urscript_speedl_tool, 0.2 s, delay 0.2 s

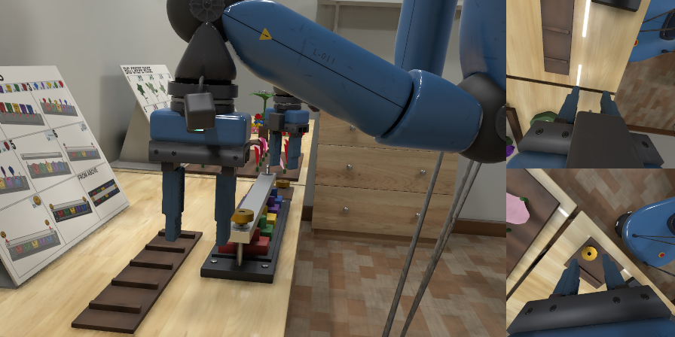R 83 229 1285, 0 100 -1, 74 0 -67, 43. L -48 176 568, 0 100 0, 99 0 -12, 42. Camera 1016, 1 19 98, 100 -5 0

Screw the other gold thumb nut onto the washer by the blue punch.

speedl(in_tool([0.002, -0.002, 0.048, -0.01, 0.00, -0.51]), a=5) # right
rq_move(140) # right
speedl(in_tool([0.000, 0.000, 0.000, 0.00, 0.00, 0.00]), a=5) # left
rq_move(142) # left
